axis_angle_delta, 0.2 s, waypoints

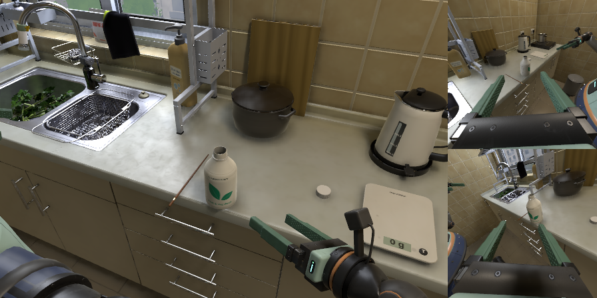R 365 -300 220, 53 80 -29, 70 -61 -38, 71. L 304 249 320, 62 -75 -24, -76 -65 5, 80. Camera -5 -370 666, 72 32 -61, 40 -92 -1

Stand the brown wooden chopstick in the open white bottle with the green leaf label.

right position: 1.0 2.8 -1.9; rotation: -0.59 0.53 -0.60 5.8; gripper: 6.6
left position: 0.0 0.0 0.0
